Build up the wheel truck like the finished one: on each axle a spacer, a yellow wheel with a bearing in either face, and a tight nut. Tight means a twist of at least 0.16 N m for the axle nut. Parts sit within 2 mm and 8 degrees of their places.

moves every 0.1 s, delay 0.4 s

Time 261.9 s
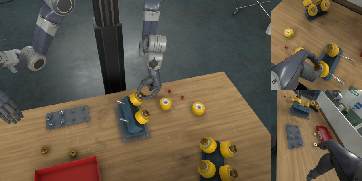C550 R370679376500600500586500449096t515488623i521606624m504606625r487607622l472604602e378666442 L506685402434573484426441533021t515470624i524437626m507433625r490457555l478458551e516682479

Lt503487496e514499499
Le515499499
Le515499499
Le515498498
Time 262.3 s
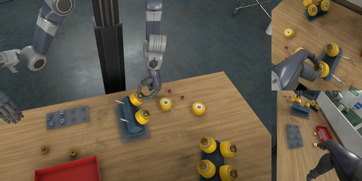C550 R370679376500600500586500449096t515488623i521606624m504606625r487607622l472604602e378666442 L506685402434573484427441533021t515470624i523437626m507433625r490457555l478458551e522682479

Le516498498
Le517497498
L500499501497502499500
L499499501494505498500
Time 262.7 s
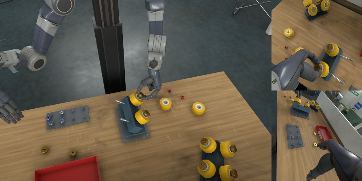C550 R370679376500600500586500449096t515488623i521606624m504606625r487607622l472604602e378666442 L506685402434573484427441533021t516470624i524437626m507433625r490457555l478458551e529681479

L499499501489511497500
L499499502484517496500
L499499502479522495500
L499499502475526494500
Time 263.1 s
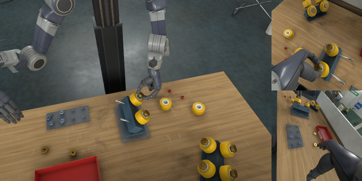C550 R370679376500600500586500449096t515488623i521606624m504606625r487607622l472604602e378666442 L506685402434573483427443538021t516470624i524436626m507433624r490457555l478458551e532681481

L499499502473527493500
L499500502472527493500
L500500502472527493500
L500501502473527493500
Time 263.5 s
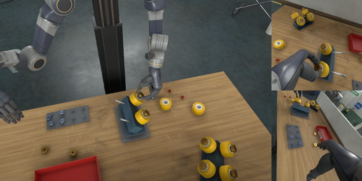C550 R370679376500600500586500449096t515488623i521606624m504606625r487607622l472604602e378666442 L505685402434573483439461568021t517470624i523436626m507433624r490457555l478458551e527683491

L500501502473527493500t500486496m499509496
L500501502473527494500
L500501502473527494500
L501501502473526493500
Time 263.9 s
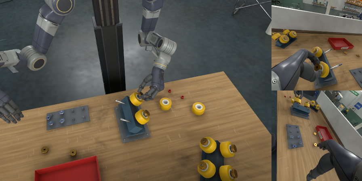C550 R370679376500600500586500449096t515488623i521606624m504606625r487607622l472604602e378666442 L505685402434572480477506597021t517471624i523437625m507434624r490457555l478458551e513683505

L501501501473527493500
L501501501473527493500
L502501501473527494500
L502501500474527494500t498486496m500508497
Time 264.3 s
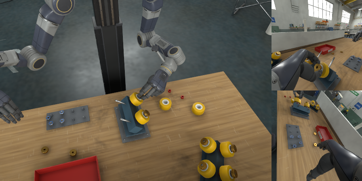C550 R370679376500600500586500449096t515488623i521606624m504606625r487607622l472604602e378666442 L505685402432570478519545587020t517471624i523437625m506434624r490457555l478458551e516683501

L502501500474527493500e535495474
L502501500473527493500
L502501500473527493500
L502501500473527493500
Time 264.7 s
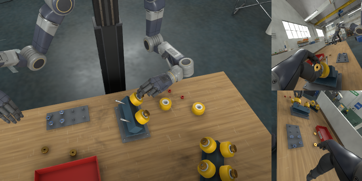C550 R370679376500600500586500449096t515488623i521606624m504606625r487607622l472604602e378666442 L506685402430568479554570548020t517471624i523437625m506435624r490457555l478458551e527683491

L502501499474526493500
L502501499474526493500t496486496i499507498m500508497
L501500499473527492500e527479470
L501500499473527492500e534474473
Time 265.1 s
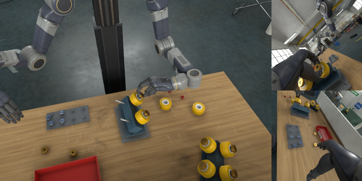C550 R370679376500600500586500449096t515488623i521606624m504606625r487607622l472604602e378666442 L506685403429567480569571491021t517471624i524436626m506434624r490457555l478458551e540679478

L501500499474527493500e534470474
L500499499474527493500e532467475
L500499499475525493500e528466478
L500500499478522494500e518473482
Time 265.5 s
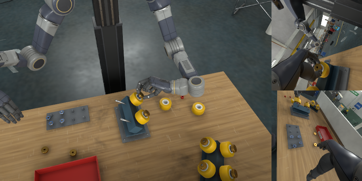C550 R370679376500600500586500449096t515488623i521606624m504606625r487607622l472604602e378666442 L506686402428567482561550439021t516471624i524436626m506434624r490457555l478458551e552670466

L500499499483517495500e510481487
L499499500488511496500e508485491
L499499500494506498500
hold
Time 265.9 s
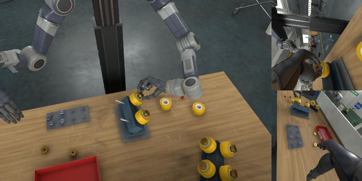C550 R370679376500600500586500449096t515488623i521606624m504606625r487607622l472604602e378666442 L506686402428568485538520410021t516470624i524436626m506434624r490457555l478458551e562660459

hold
hold
hold
Lt498492498i499505499m500506498
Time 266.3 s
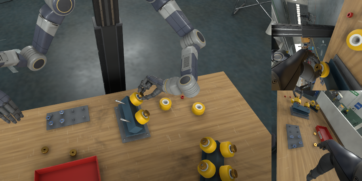C550 R370679376500600500586500449096t515488623i521606624m504606625r487607622l472604602e378666442 L506686402428568486525505403022t516471624i524436626m506433625r490457555l478458551e565654455

Lt500498500i500501500m500501500
Lt500501500i500499500m500499500
Lt500502500i500498500m500498500
Lt499503500i500497500m500497500
Lt499505500i500493500m500495500r500501501l500500501
Lt499506500i499492499m500494500r500502504l500501503
Li500494499m500497500l501503504
Li500498499m500500501r500502506l500501504
L501500502499500500500r500500504l500501503
L501500502501499500500i500501500r500500503l500500502
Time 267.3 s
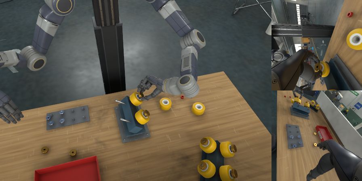C550 R370679376500600500586500449096t515488623i521606624m504606625r487607622l472604602e378666442 L506685402428568485525505403029t516474624i524432626m506429625r490457556l478458551e565654455

L501500501505495501500r500500502l500500502
L500500501510490502500r500500502
L500500501517483504500l501500502e500507508
L501499501523476505500r500501502l501501503
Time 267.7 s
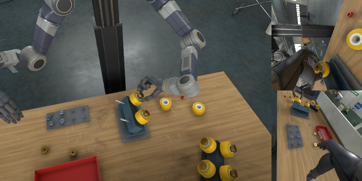C550 R370679376500600500586500449096t515488623i521606624m504606625r487607622l472604602e378666442 L506686402429568485525505403037t515479624i524427625m506427626r490459562l478460555e565654455

L501499502529471506500r500500502l500500502
L500499502533467508500r500500501l500500501
L500500502534466508500e494523537
L500500502534466508500
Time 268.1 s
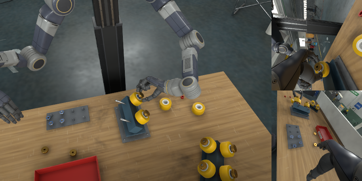C550 R370679376500600500586500449096t515488623i521606624m504606625r487607622l472604602e378666442 L506686402429569485543525413037t515479624i524427625m506427626r490459564l479461558e565658460

L500500502534466508500
L500499502534466508500e479523545
L499499502534466508500
L499499502534466508500
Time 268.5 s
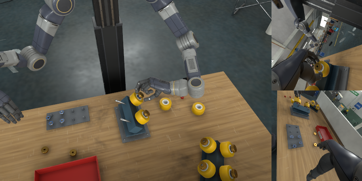C550 R370679376500600500586500449096t515488623i521606624m504606625r487607622l472604602e378666442 L506686402429569484570563467037t515479624i524427625m506427626r490459566l479461559e562668476

L500499502534466508500
L500498501531469507500e450514526
L500498501522478505500
L501499501515485504500
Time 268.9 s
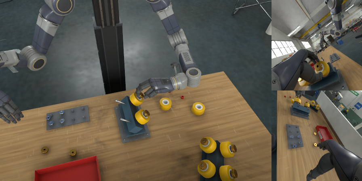C550 R370679376500600500586500449096t515488623i521606624m504606625r487607622l472604602e378666442 L506686402430569483563571531037t515479624i524427625m506427626r490459566l479461559e553676491

L502498500512488503500e456505493
L501499500511489502500e446502484
L500501502512489502500e450498486
L499501503517484503500
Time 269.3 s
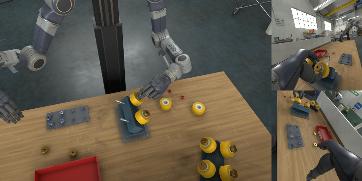C550 R370679376500600500586500449096t515488623i521606624m504606625r487607622l472604602e378666442 L505685402430569482528549582037t515479624i524427625m506427626r490459566l479461559e527683502

L500500502525475505500
L500500502531469507500
L501499502534467508500e474491492
L501499501534466508500
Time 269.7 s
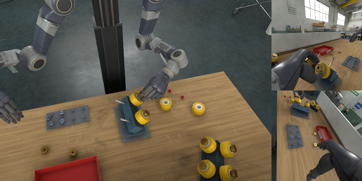C550 R370679376500600500586500449096t515488623i521606624m504606625r487607622l472604602e378666442 L506685401430570482509533594037t515479624i524427625m506427626r490459566l479461559e504682496

L502500501534465508500e473487473
L502500501532467507500e465478463
L501499500529471506500
L501499501523477505500e469469466
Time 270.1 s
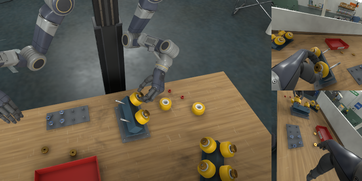C550 R370679376500600500586500449096t515488623i521606624m504606625r487607622l472604602e378666442 L505685402431570482462485591037t515479624i524427625m506427626r490459566l479461559e490677492

L501500502516485503500e473471474
L500500502509492502500e483480484
L501500502504496501500
L501500502501499500500
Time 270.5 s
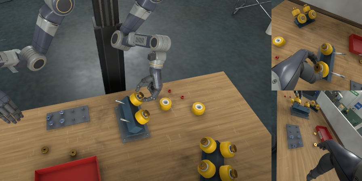C550 R370679376500600500586500449096t515488623i521606624m504606625r487607622l472604602e378666442 L505685402431570482433449554037t515479624i524427625m506427626r490459566l479461559e479670480

hold
Lt500496500i500504500m500506499
hold
Lt500496500
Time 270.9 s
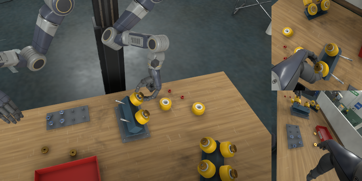C550 R370679376500600500586500449096t515488623i521606624m504606625r487607622l472604602e378666442 L506685402432571482428439533037t515479624i524427625m506427626r490459566l479461559e471661472

Lt500497500i500504500m500505500
Lt500497500m501499500
Lt500497500i500504500
Lt500497500i500504500
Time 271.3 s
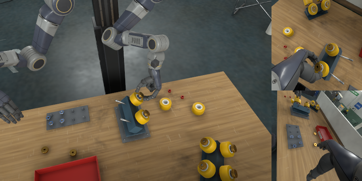C550 R370679376500600500586500449096t515488623i521606624m504606625r487607622l472604602e378666442 L506685402432571482428439533029t515475624i524431625m506432625r490459566l479461559e471661473

Lt500496500i500501500
L501500501499502500500t500497499m500502499
L501500501496505499500t501491498i499504499m499505499r500500498l500500498
L501500502494505499500t501490497i499506498m499506498r500500497l501500497
hold
Lt500489497i499506499m500505499r500500497l501499497
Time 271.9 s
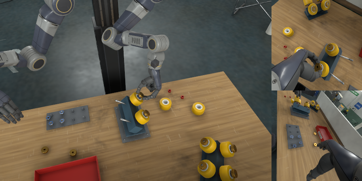C550 R370679376500600500586500449096t515488623i521606624m504606625r487607622l472604602e378666442 L506685402432571483428439535024t515472624i524434625m507431625r490459566l479461559e471661473

Lr500500497
Ll500500498
Lr499500497l500500498
hold
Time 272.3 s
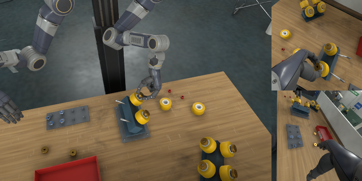C550 R370679376500600500586500449096t515488623i521606624m504606625r487607622l472604602e378666442 L505685402431571482430442541022t516471624i524435625m506433624r490459563l479461557e472663475

L501501501t499490497r500499497l500499498
hold
Lt499488497r500499498l500499498
Lt499486496i499506498m500505498
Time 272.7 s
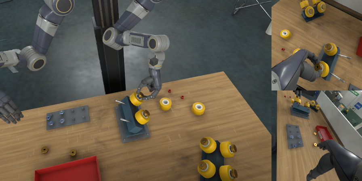C550 R370679376500600500586500449096t515488623i521606624m504606625r487607622l472604602e378666442 L506685402432571482429442541022t516471624i524435625m506433625r490459559l479460553e472663475

Lt499485496i499507498m500506498r499499499l500499499
L501500502499501499500t500484496
L501500502492508498500t500484495i499507498r500499499
L501501502484516496500r500499499
L500501502478522494500
L500501502475526493500
L501501501474527493500
